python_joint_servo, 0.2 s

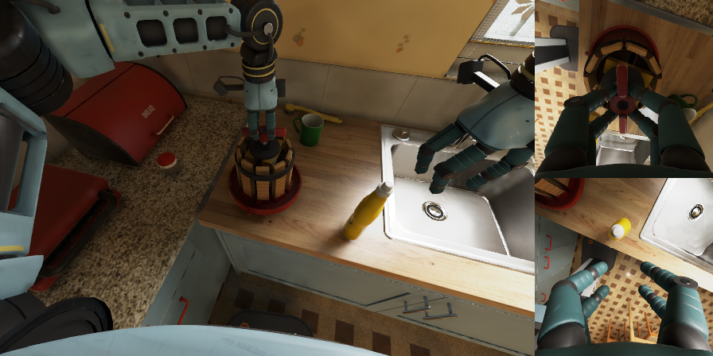R joints 115 66 -82 123 -64 109 -44, 351 -236 1238, 0 0 -100, 28 -96 0, 42, tips 19 -29 131, 19 29 131, -19 29 131, -19 -29 131. L joints 114 21 -109 81 -65 82 60, 513 63 1148, 0 -5 -100, 100 9 0, 9, tips 19 11 130, 19 -14 131, -19 -14 132, -19 12 132. Torso joints 797. Base. Head 7 53. Camera 127 8 1488, 59 7 -80, 12 -99 0
right.servo_j([2.007, 1.149, -1.432, 2.144, -1.109, 1.905, -0.763])
right.gripper.move(0.042)
right.move_thumb(0.019, -0.029, 0.131)
right.move_index(0.019, 0.029, 0.131)
right.move_middle(-0.019, 0.029, 0.131)
right.move_ring(-0.019, -0.029, 0.131)
left.servo_j([1.998, 0.369, -1.900, 1.421, -1.130, 1.435, 1.056])
left.gripper.move(0.009)
left.move_thumb(0.019, 0.011, 0.130)
left.move_index(0.019, -0.014, 0.131)
left.move_middle(-0.019, -0.014, 0.132)
left.move_ring(-0.019, 0.012, 0.132)
torso.move(0.797)
base.move(0.000, 0.000, 0.000)
head.move(0.121, 0.933)

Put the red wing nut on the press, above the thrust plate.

right.servo_j([2.006, 1.149, -1.433, 2.145, -1.110, 1.904, -0.763])
left.servo_j([2.009, 0.494, -1.886, 1.539, -1.137, 1.296, 1.051])
left.gripper.move(0.024)
left.move_thumb(0.019, 0.021, 0.130)
left.move_index(0.019, -0.025, 0.131)
left.move_middle(-0.019, -0.024, 0.131)
left.move_ring(-0.019, 0.024, 0.131)
